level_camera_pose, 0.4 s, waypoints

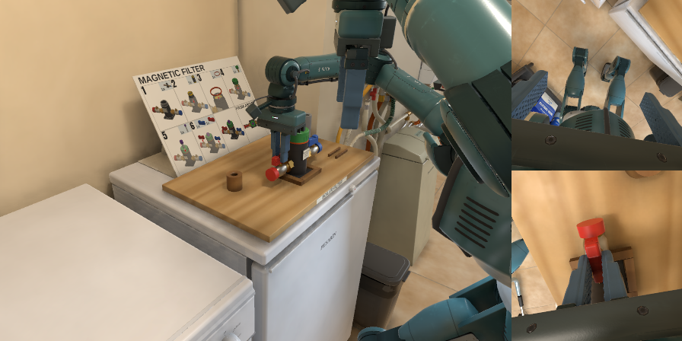R 60 374 822, 0 100 0, -78 0 63, 14. L 125 143 484, 0 100 0, 16 0 99, 110. Base. Camera 474, 0 45 89, 100 0 0
R515594455500600500422500563014 L531536371500600500516500599110 B500500500

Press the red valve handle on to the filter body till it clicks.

R515591455500600500422500562031
